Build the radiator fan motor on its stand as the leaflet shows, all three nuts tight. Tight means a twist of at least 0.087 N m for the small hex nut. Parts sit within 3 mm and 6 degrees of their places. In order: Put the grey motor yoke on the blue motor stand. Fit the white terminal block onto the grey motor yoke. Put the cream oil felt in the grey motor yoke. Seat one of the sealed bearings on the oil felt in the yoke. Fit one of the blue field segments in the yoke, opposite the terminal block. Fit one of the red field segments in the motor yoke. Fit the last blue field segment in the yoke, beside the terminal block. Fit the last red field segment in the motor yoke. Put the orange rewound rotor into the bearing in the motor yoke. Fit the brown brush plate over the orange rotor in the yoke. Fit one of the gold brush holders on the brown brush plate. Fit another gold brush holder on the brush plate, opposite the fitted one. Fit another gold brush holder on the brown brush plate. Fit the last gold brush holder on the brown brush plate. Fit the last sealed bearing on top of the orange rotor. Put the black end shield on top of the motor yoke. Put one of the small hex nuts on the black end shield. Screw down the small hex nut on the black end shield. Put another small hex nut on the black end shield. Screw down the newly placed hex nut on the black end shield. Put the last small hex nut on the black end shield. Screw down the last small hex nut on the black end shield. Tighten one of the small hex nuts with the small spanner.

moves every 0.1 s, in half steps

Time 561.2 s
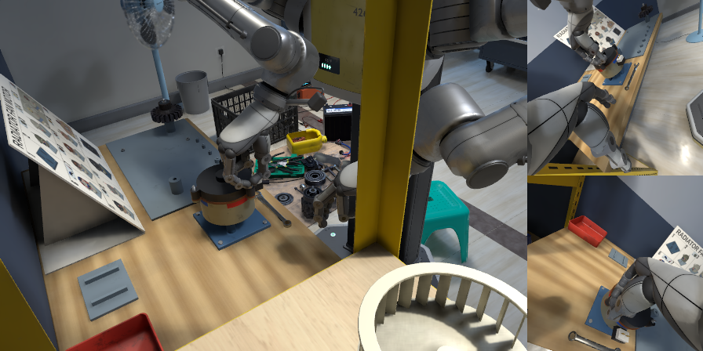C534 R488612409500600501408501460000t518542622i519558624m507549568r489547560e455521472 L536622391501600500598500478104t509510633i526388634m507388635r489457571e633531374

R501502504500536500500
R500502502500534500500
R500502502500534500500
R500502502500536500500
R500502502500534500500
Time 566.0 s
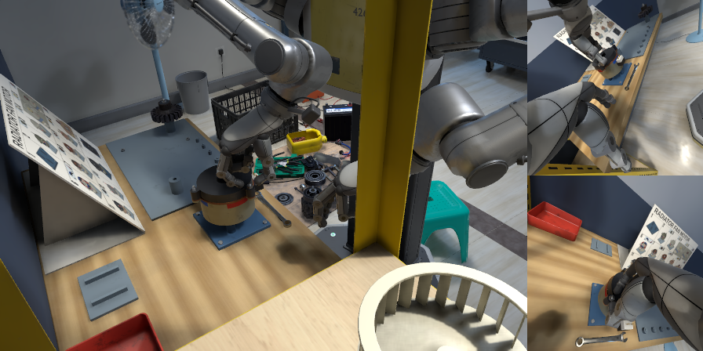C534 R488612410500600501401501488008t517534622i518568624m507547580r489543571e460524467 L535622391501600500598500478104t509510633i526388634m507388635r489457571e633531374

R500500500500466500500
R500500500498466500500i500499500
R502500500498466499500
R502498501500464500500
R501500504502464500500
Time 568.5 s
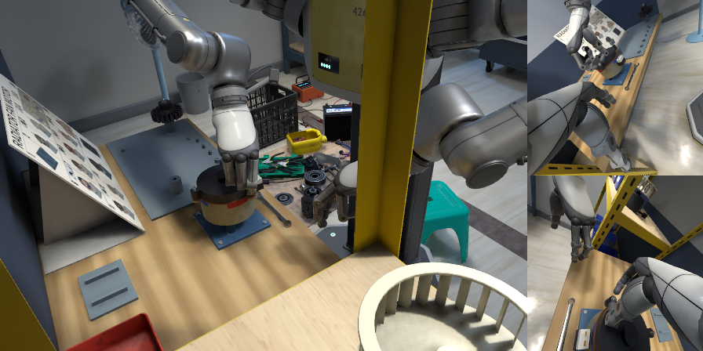C534 R489613408499600501511501401007t517534622i518567624m507547580r489543571e434527494 L535622391501600500598500478104t509510633i526388634m507388635r489457571e633531374

R499498504500496498500
hold
hold
Rt500502500i500498500
Rt501505500i501495500
hold
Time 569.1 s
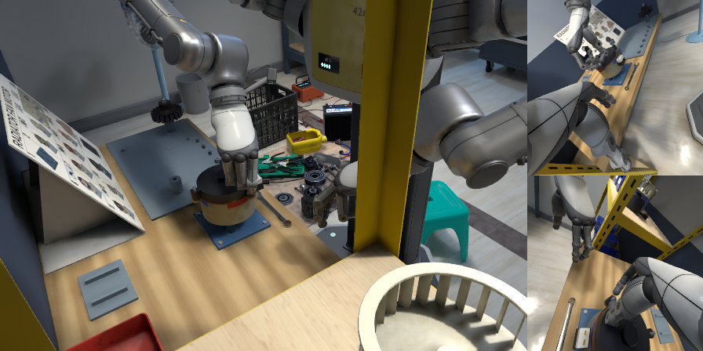C534 R489613408500600501512501401003t517537622i519564624m507547580r489543571e433527495 L536622391501600500598500478104t509510633i526388634m507388635r489457571e633531374

Rt501505500i501495500
Rt501505500i500495500
Rt501505500i500499500
Rt501505500
R500502502t500502499i500497499
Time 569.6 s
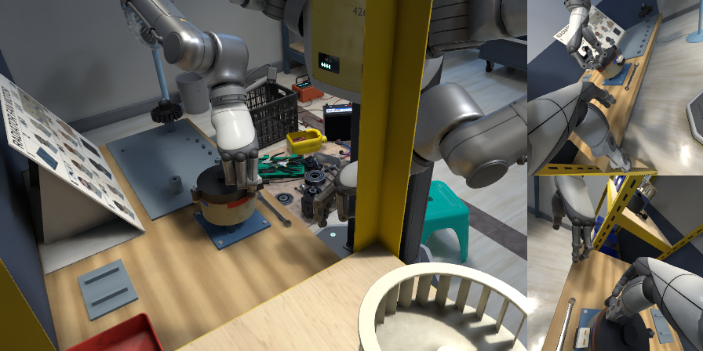C534 R489612408500600501512501401000t518542623i519562624m507548580r489543571e433527495 L536622391500600500598500478104t509510633i526388634m507388635r489457571e633531374

Rt501505498i501493498m500499497r500500498
Rt500507497i501491496r500500497
Rt501508497m500500496r500500497
Rt501508497m500500497r500500497
Rt501508497m500500497r500500497
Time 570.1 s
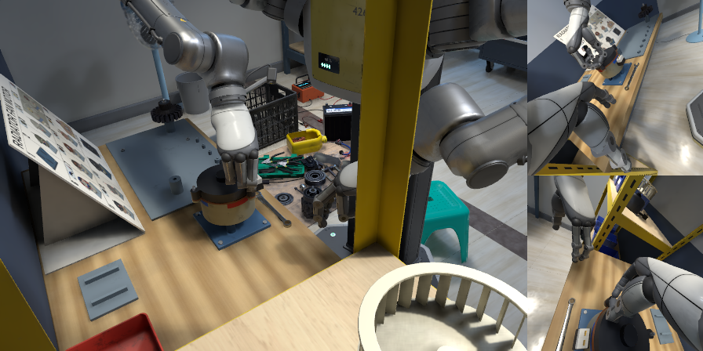C534 R489612408500600501512501401000t518541622i519559624m507547576r489543567e433527494 L536622391501600500598500478104t509510633i526388634m507388635r489457571e633531374

Rt501508497m500500497r500500497
R501500504500502500500
R501500504500512500500t501508497m500500497r500501497
R501500504500522500500
R499500504500528500500m500500497r500501497
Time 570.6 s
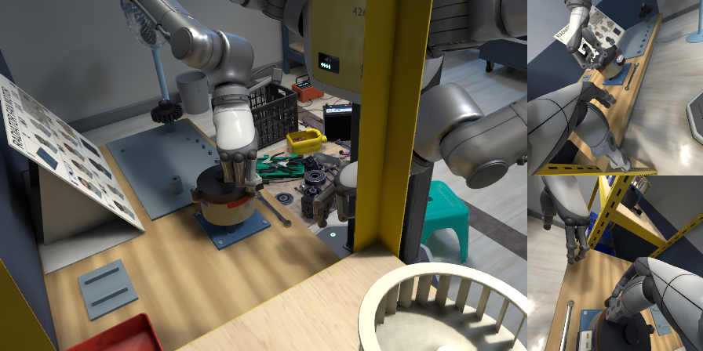C534 R489612408500600501501501400000t518541622i519560624m507547572r489544563e434526493 L536622391501600500598500478104t509510633i526388634m507388635r489457571e633531374

R499500504500530500500
R499500504500530502500t500507498m500500497r500501498
R499500504500530502500
R499500504500532500500e521490478
R499500504500532500500m500502499r500501499
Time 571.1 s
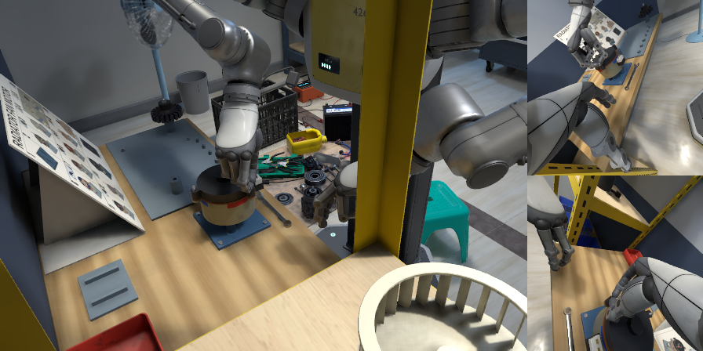C534 R489612408500600501472501404000t518541622i519560624m507547568r489545561e439523489 L536622391501600500598500478104t509510633i526388634m507388635r489457571e633531374

R501502506500532502500
R500502506500534500500
R499502504500534500500
R501502504500534502500
R501502506500536502500
